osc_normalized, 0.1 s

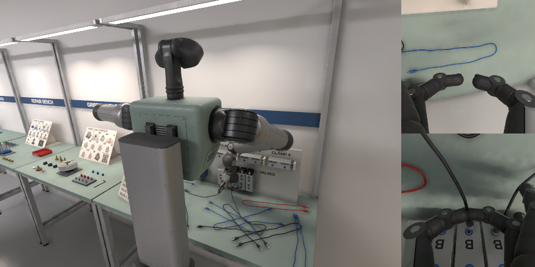R 494 -46 52, 26 3 -97, -13 99 -1, 0, tips 0 -8 128, 23 78 145, 0 4 130, -23 77 145. L 457 501 203, 6 -3 -100, 34 94 0, 11, tips 0 15 129, 23 -101 130, 0 -14 131, -23 -101 130. Base. Camera -594 -458 793, 83 47 -31, 48 -88 -5

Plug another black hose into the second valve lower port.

[0.019, 0.001, -0.008, 0.000, 0.000, 0.000, 1.00, 0.000, 0.000, 0.000, 0.000, 0.000, 0.000, 0.000, 0.000, 0.000, 0.000, 0.000, 0.000, 0.000, 0.000, 0.000, 0.000, 0.000, 0.000, 0.82, 0.000, 0.000, 0.000, 0.000, 0.000, 0.000, 0.000, 0.000, 0.000, 0.000, 0.000, 0.000, 0.000, 0.000, 0.000]
